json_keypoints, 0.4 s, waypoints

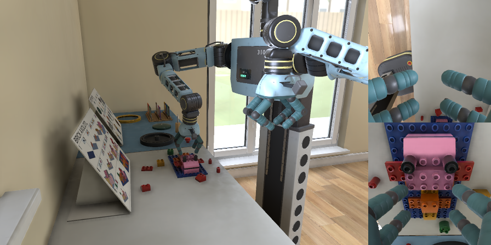R 318 -167 90, -9 -24 -97, 94 -35 0, 52, tips 18 -33 131, 19 35 131, -19 33 131, -19 -33 131. L 423 340 318, 0 1 -100, 94 -34 0, 22, tips 19 19 109, 19 -19 109, -19 -19 109, -19 19 109. Base. Camera 941 733 511, -54 -80 -27, -83 56 -1
{"right": {"points": [328.4, -138.5, 206.0, 284.5, -154.7, 89.9, 351.6, -179.5, 90.0], "thumb": [18.2, -33.0, 131.4], "index": [18.6, 34.7, 131.4], "middle": [-18.6, 33.0, 131.4], "ring": [-18.6, -32.6, 131.3]}, "left": {"points": [422.5, 338.9, 437.6, 442.5, 332.4, 317.6, 402.8, 346.6, 317.6], "thumb": [18.5, 19.1, 109.2], "index": [18.6, -19.2, 109.1], "middle": [-18.6, -19.1, 108.9], "ring": [-18.6, 19.4, 109.3]}, "base": [0.0, 0.0, 0.000]}

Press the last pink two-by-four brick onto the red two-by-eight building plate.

{"right": {"points": [328.3, -137.9, 197.7, 299.4, -159.9, 81.6, 336.1, -173.4, 81.7], "thumb": [18.2, -19.0, 131.4], "index": [18.6, 16.5, 131.5], "middle": [-18.6, 19.5, 131.5], "ring": [-18.6, -19.3, 131.4]}, "left": {"points": [422.4, 338.6, 437.7, 442.5, 332.2, 317.7, 402.6, 346.5, 317.7], "thumb": [18.5, 18.8, 109.1], "index": [18.6, -19.5, 109.2], "middle": [-18.6, -19.4, 109.1], "ring": [-18.6, 19.4, 109.4]}, "base": [-0.2, 0.1, 0.000]}
